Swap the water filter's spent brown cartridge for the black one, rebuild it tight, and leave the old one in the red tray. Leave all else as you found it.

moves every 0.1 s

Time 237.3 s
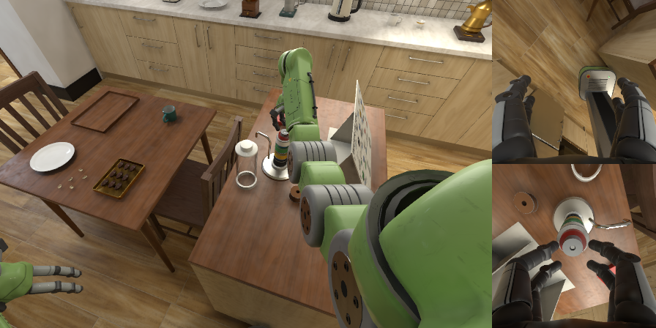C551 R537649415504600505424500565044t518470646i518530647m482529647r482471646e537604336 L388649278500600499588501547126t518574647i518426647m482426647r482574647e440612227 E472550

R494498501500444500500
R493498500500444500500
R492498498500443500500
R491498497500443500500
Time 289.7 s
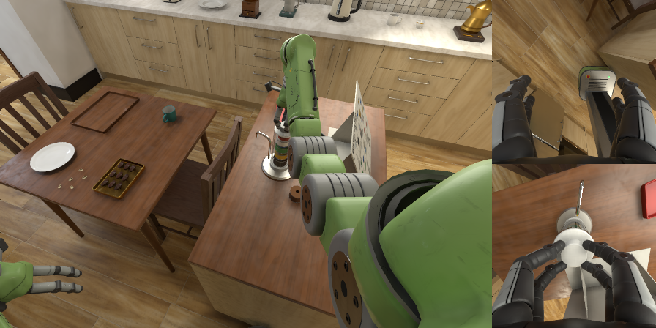C550 R535640412500600500550500587025t519480646i518521646m482519646r482480646e537602339 L388649278500600499588501547126t518574647i518426647m482426647r482574647e440612227 E472550

Rt500498500i500502500m500502500r500498500
R498499498500498500500t500490500i500509500m500510500r500490500
R498499497500494500500t499484500i500514500m500517500r500483500
R499499497500475500500t499488500i500511500m500518500r500483499
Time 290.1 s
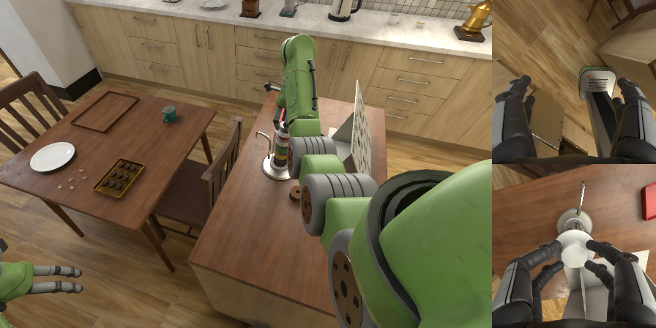C551 R534640412500600500547500588042t519470646i518529646m482528646r482472646e536602339 L388649278500600499588501547126t518574647i518426647m482426647r482574647e440612227 E472550

R500499498500456500500t499495500m500508500r500492500
R501499498500446500500m500501501r500499501
R501499498500444500500t500500501r500502501
R501499498500444501500
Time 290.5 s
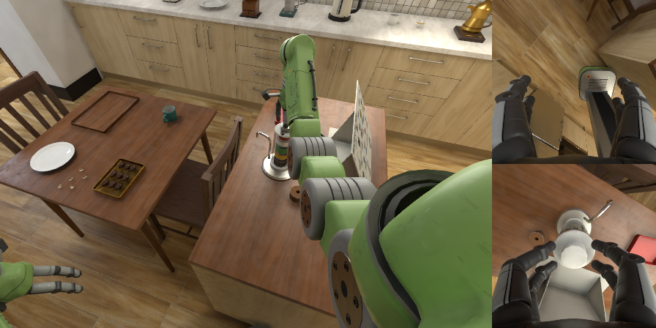C551 R535640411500600500477500597053t518465646i518535646m482536647r482464647e537602338 L388649278500600499588501547126t518574647i518426647m482426647r482574647e440612227 E472550

R500498498500444500500m500499500
R500499498500444500500
R499498498500444500500
R500499498500445500500
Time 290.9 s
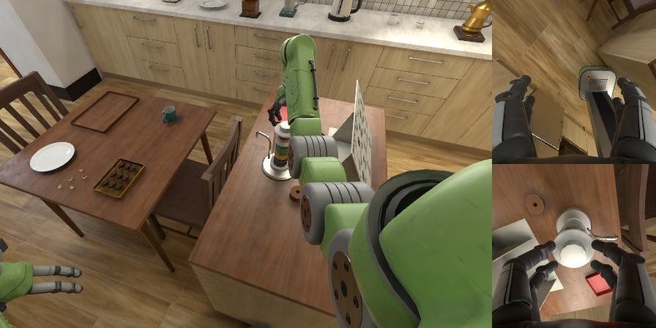C551 R535640411500600500413500550053t518465647i518535646m482535647r482465647e537601338 L388649278500600499588501547126t518574647i518426647m482426647r482574647e440612227 E472550

R500499498500444500500
R500498498500444500500
R500498497500444500500
R500498498500444500500
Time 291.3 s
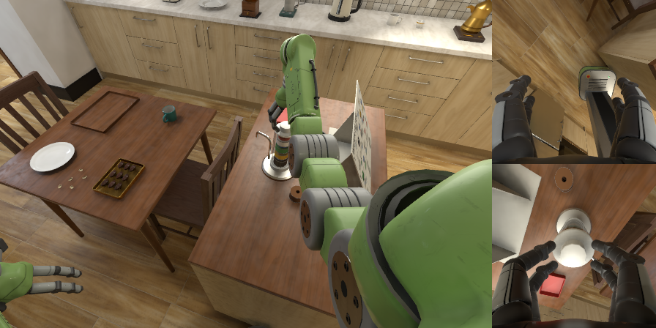C551 R535640411500600500404500471053t518465647i518535646m482535647r482465647e537599337 L388649278500600499588501547126t518574647i518426647m482426647r482574647e440612227 E472550

R500499498500444500500
R500499498500444500500
R500499498500444500500
R500499498500444500500e500496500
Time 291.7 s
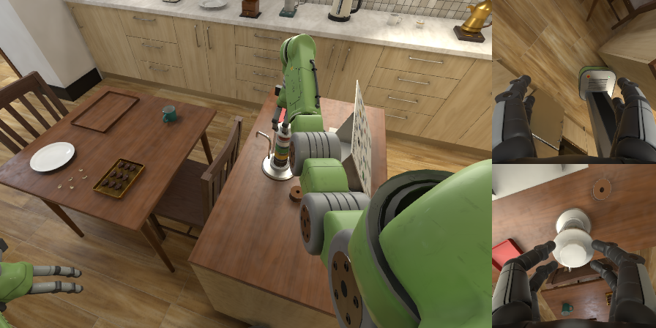C551 R535640411500600499455499410053t518465647i518535646m482535647r482465647e537597337 L388649278500600499588501547126t518574647i518426647m482426647r482574647e440612227 E472550

R500499498500444500500
R500499498500445500500
R500499498500444500500
R500499498500444501500
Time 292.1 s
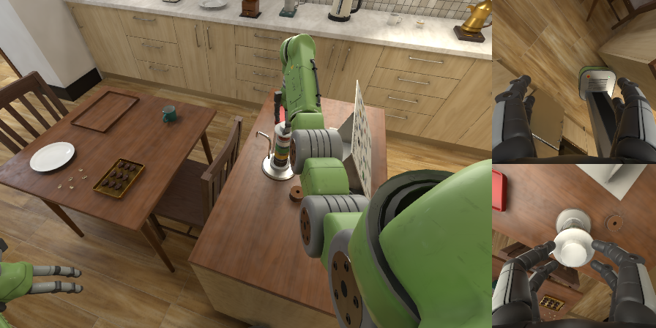C551 R535640411501600499535499406053t518465647i518535646m482535647r482465647e537594336 L388649278500600499588501547126t518574647i518426647m482426647r482574647e440612227 E472550

R500498498501444501500
R500498498501445500500
R500499498500448500500
R500499498500467500500
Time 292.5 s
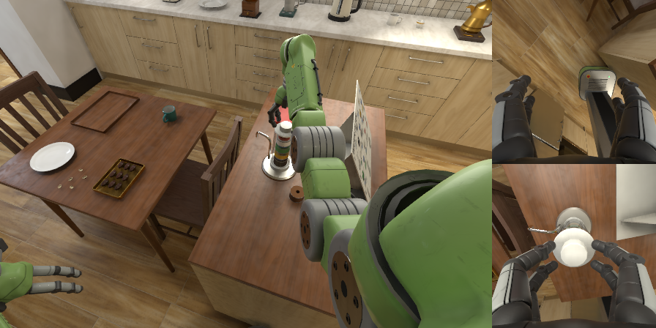C551 R535640411500600500591499460053t518465647i518535646m482535647r482465647e537591335 L388649278500600499588501547126t518574647i518426647m482426647r482574647e440612227 E472550

R500499498500487500500
R500499498500498500500
hold
Rt500503500i500498501m500497500r500503500
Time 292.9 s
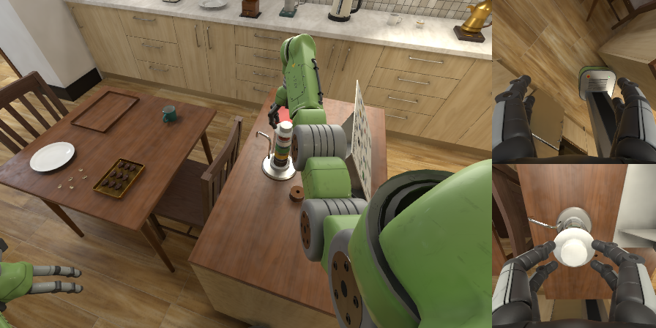C551 R535640411500600500595500470053t518465647i518535646m482535647r482465647e537590335 L388649278500600499588501547126t518574647i518426647m482426647r482574647e440612227 E472550

R499499499t500505500i500496501m500495500r500505500
R499499500t500505500i500495500m500495500r500505500
Rt500506500i500495500m500495500r500505500
Rt500506500i500494500m500495500r500505500
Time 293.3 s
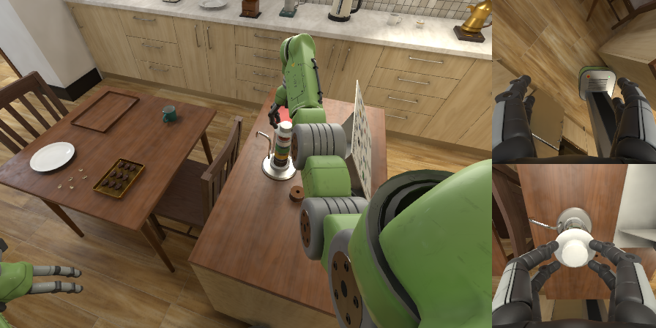C551 R535640412500600500595500470043t518471647i518530647m482530647r482470647e537590335 L388649278500600499588501547126t518574647i518426647m482426647r482574647e440612227 E472550

Rt500506500i500495500m500495500r500506500
Rt500506500i500495500m500495500r500506500
Rt500506500i500495500m500495500r500506500
Rt500506500i500495500m500495500r500506500
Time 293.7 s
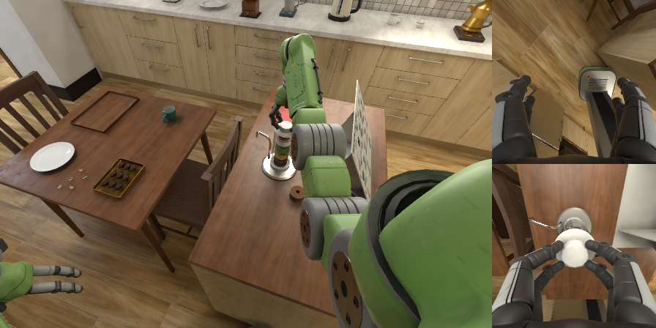C551 R535640412500600500595500470029t518479647i518524647m482524647r482476647e537590335 L388649278500600499588501547126t518574647i518426647m482426647r482574647e440612227 E472550

Rt500506500i500495500m500495500r500506500
Rt500501500i500499500m500498500r500506500
Rm500500499r500503500
R500499498500504500500t500512495i500484494m500484494r500515494
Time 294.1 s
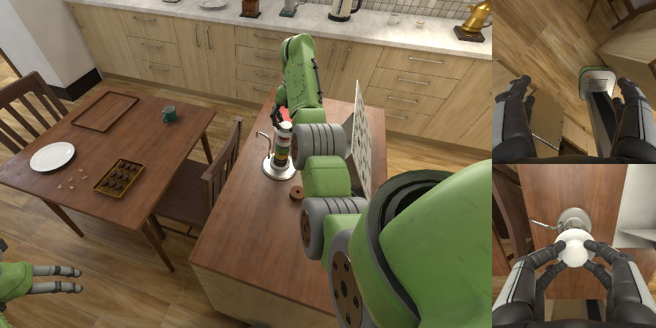C551 R535640412500600500595500470026t518481647i518523647m482523647r482481647e537590335 L388649278500600499588501547126t518574647i518426647m482426647r482574647e440612227 E472550

R500499498500522500500t500522490i500469486m500470487r500528486
R500499498500541500500t500522490m500470487r500528486
R499498498500551500500
R499497498501553500500t499522490i500468485m500469485r500530485
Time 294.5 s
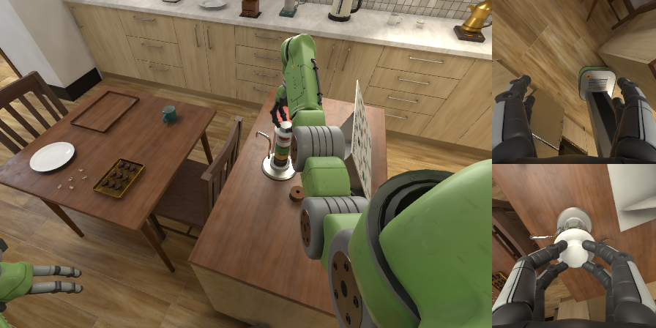C551 R535640412500600499570499428020t519484646i518520646m482520646r482483646e537592336 L388648278500600499588501547126t518574647i518426647m482426647r482574647e440612227 E472550

R499497498501554499500t499525488i500465482m500465483r500533482
R499497498500554500500t499527486i500462479m500462480r500536479
R499497498500554500500
R499497498500553500500m500463480
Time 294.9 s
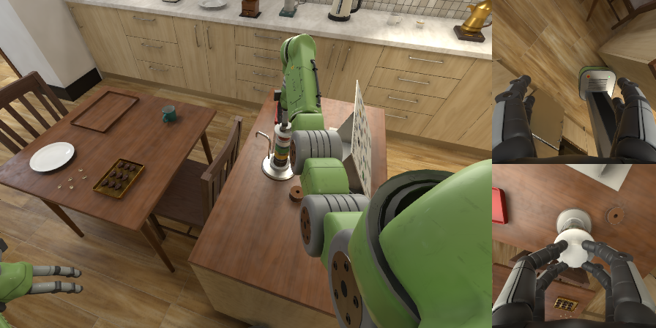C551 R535640411500600499498499400019t519484646i518519646m482519646r482483646e537596336 L388648277500600499588501547126t518574647i518426647m482426647r482574647e440612227 E472550

R498497498500553500500
R498497498500554500500
R498498498500554500500
R499498498500554500500
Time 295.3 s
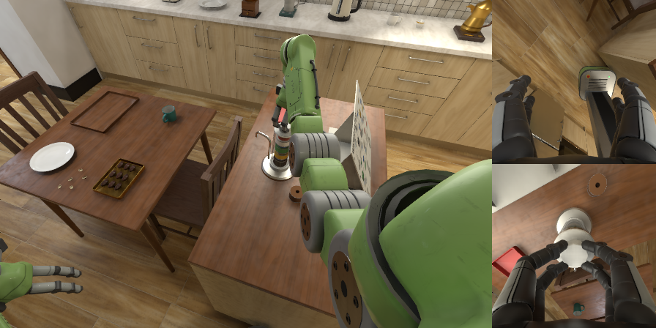C551 R535640411500600500429499430019t520484646i518519646m482519646r482483646e536599337 L388648278500600499588501547126t518574647i518426647m482426647r482574647e440612227 E472550

R498498498500553500500
R498498498500552500500
R498498499500546500500
R498498499500537500500
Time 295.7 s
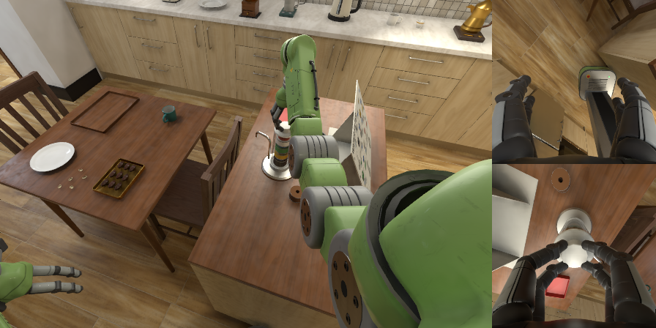C551 R535640411500600500400500496019t520484646i518519646m482519646r482483646e537600338 L388648278500600499588501547126t518574647i518426647m482426647r482574647e440612227 E472550

R498498499500528500500
R498498499500521500500
R499498499500512500500
hold
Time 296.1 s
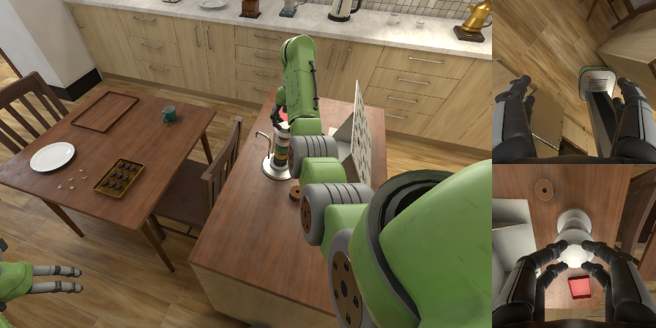C550 R535640411500600500404500528019t520484646i518519646m482519646r482483646e537601338 L388648278500600499588501547126t518574647i518426647m482426647r482574647e440612227 E472550

Ri501463480m501465481r501537479
hold
R498498499500502500500
R498498499500519500500
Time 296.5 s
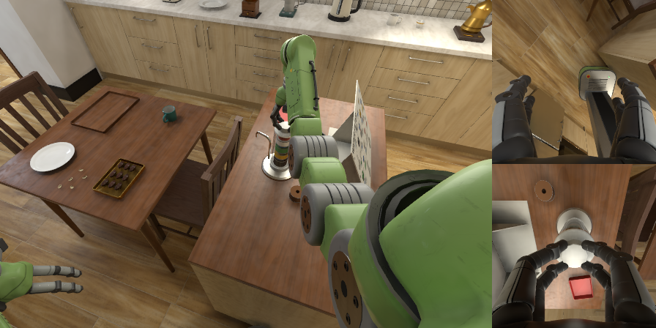C550 R535640411500600500405500530019t520484646i518519646m482519646r482483646e537601338 L388648278500600499588501547126t518574647i518426647m482426647r482574647e440612227 E472550

R498497499500533500500t498527486i501463480m501465481r501537479
R498497499500526500500i501463480m501465481r501537479
Ri501463480m501465481r501537479
R498497499501502500500i501463480m501465481r501537479
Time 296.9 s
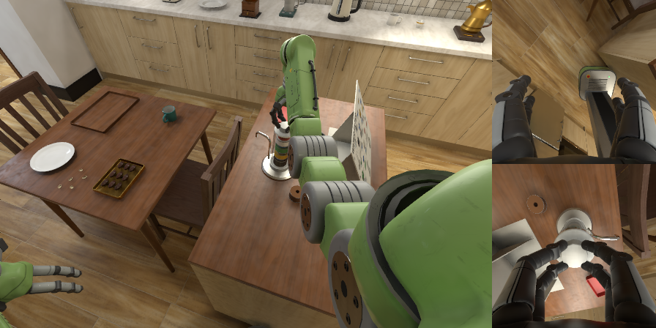C551 R535640411500600499419500559019t520484646i518519646m482519646r482483646e536601338 L388648278500600499588501547126t518574647i518426647m482426647r482574647e440612227 E472550

Ri501463480m501465481r501537479
Ri501463480m501465481r501537479
R498497499500502500500i502463480m502465481r501537479
R498497499500508500500i502463480m502465481r502537479
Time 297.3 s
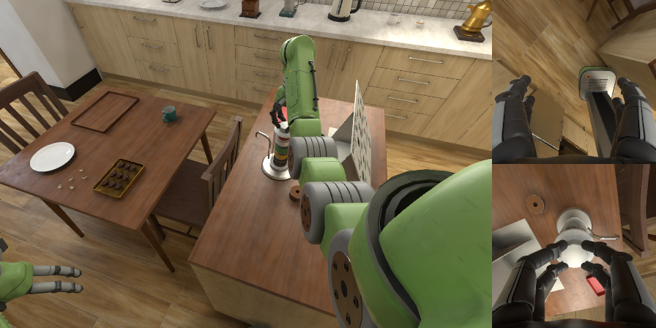C551 R535640411500600500420500560019t520484646i518519646m482519646r482483646e536602338 L388648278500600499588501547126t518574647i518426647m482426647r482574647e440612227 E472550

R498498499500514500500i502463480m502465481r502537479
R498498499500511500500i502463480m502465481r502537479
Ri502463480m502465481r502537479
Ri502463480m502464481r502537479
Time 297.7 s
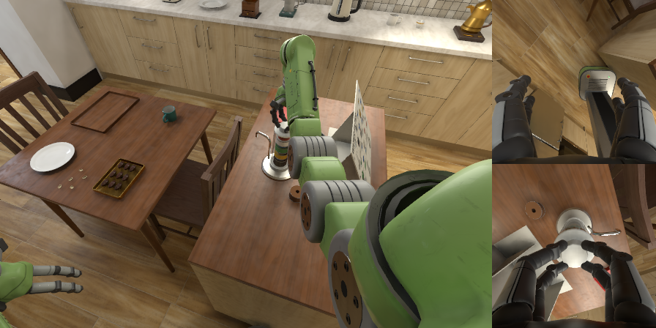C550 R535640412500600500428500569019t519484646i518519646m482519646r482483646e536602338 L388648278500600499588501547126t518574647i518426647m482426647r482574647e440612227 E472550

Ri502463480m502465481r502537479
R498497499500502500500i502463480m502465481r502537478
R498498499500509500500t498527486i502463480m502465481r502537478
R498498499501514500500i502463480m502464481r502537479
R498498499501511500500i502464480m502465481r502537478
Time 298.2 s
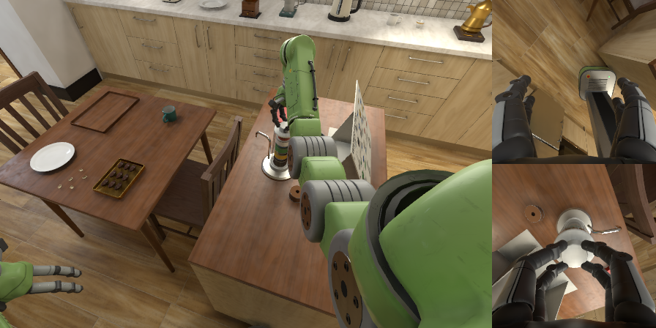C550 R535640411500600500435500576019t519484646i518519646m482519646r482483646e536602338 L388648278500600499588501547126t518574647i518426647m482426647r482574647e440612227 E472550

Ri502464480m502464481r502537478
Ri502464480m502464481r502537478
Ri502464480m502464481r502537478
R499498500500503500500i502464480m502464481r502537478
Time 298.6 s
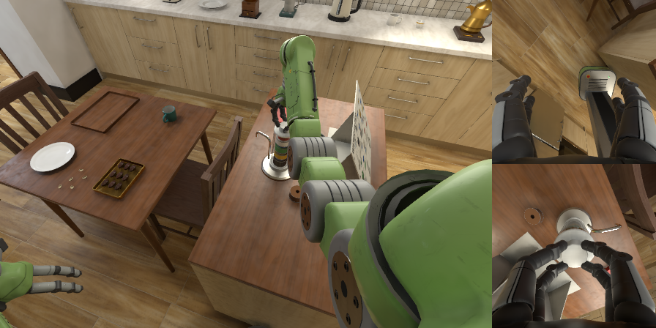C550 R535640412500600500438500579019t519483646i518519646m482519646r482483646e536602339 L388648278500600499588501547126t518574647i518426647m482426647r482574647e440612228 E472550

R499498500500509500500i502464480m502464481r502537478
R499498500500515500500i502464480m502464481r502537478
R500498499500512500500i502464480m502464481r502537478
Ri502464480m502464481r502537479
